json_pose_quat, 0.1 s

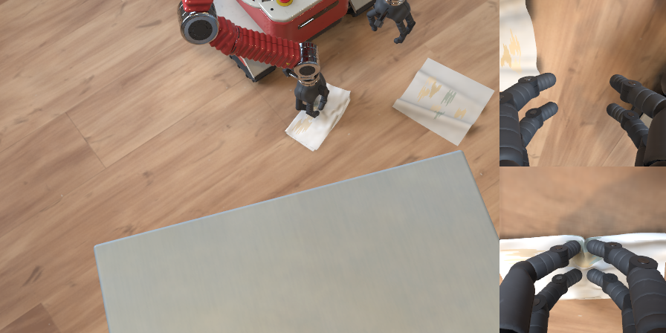R 433 -141 19, 11 3 -99, -32 95 0, 6, tips 18 -9 147, 18 12 147, -18 12 147, -18 -9 147. L 429 130 172, 0 0 -100, -95 -31 0, 57, tips 18 36 147, 18 -37 147, -18 -37 146, -18 37 146. Camera 1357 -884 2164, -37 20 -91, 58 81 -6
{"right": {"position": [0.433, -0.141, 0.019], "rotation": [0.055, -0.162, 0.985, 0.007], "gripper": 0.006, "thumb": [0.018, -0.009, 0.147], "index": [0.018, 0.012, 0.147], "middle": [-0.018, 0.012, 0.147], "ring": [-0.018, -0.009, 0.147]}, "left": {"position": [0.429, 0.130, 0.172], "rotation": [0.001, 0.810, -0.586, -0.001], "gripper": 0.057, "thumb": [0.018, 0.036, 0.147], "index": [0.018, -0.037, 0.147], "middle": [-0.018, -0.037, 0.146], "ring": [-0.018, 0.037, 0.146]}}

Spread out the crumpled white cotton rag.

{"right": {"gripper": 0.000, "thumb": [0.018, -0.004, 0.147], "index": [0.018, 0.006, 0.146], "middle": [-0.018, 0.007, 0.147], "ring": [-0.018, -0.003, 0.146]}, "left": {"thumb": [0.018, 0.037, 0.146], "middle": [-0.018, -0.036, 0.147], "ring": [-0.018, 0.036, 0.147]}}
